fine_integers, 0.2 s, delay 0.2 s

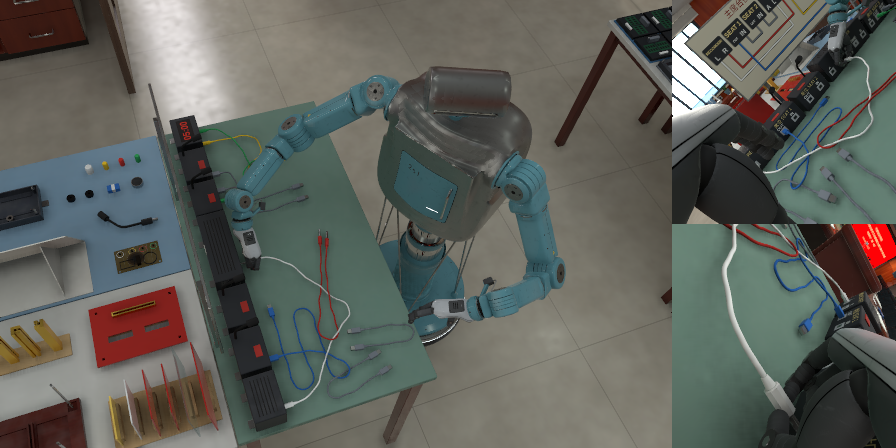R 572 -316 20, 23 -5 -97, 39 92 5, 2, tips 18 34 106, 19 57 107, 7 45 63. L 422 254 183, 19 -23 -96, -61 73 -29, 96, tips 15 12 123, 21 -106 124, 4 -106 125. Base. Camera 1196 472 1795, -44 -32 -84, -65 76 4
57237,-31648,1966,5925,28467,12,176,1818,3418,10605,1875,5719,10733,656,4469,6251,42157,25449,18280,-10229,28309,-4263,9600,1514,1199,12309,2121,-10567,12424,410,-10621,12529,0,0,0

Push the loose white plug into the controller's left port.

55423,-30567,1961,5916,28469,1,0,1820,3981,10315,1960,5114,10410,656,4472,6291,42136,25454,18272,-10228,28308,-4264,9600,1513,1198,12310,2122,-10566,12424,410,-10620,12530,8,7,0
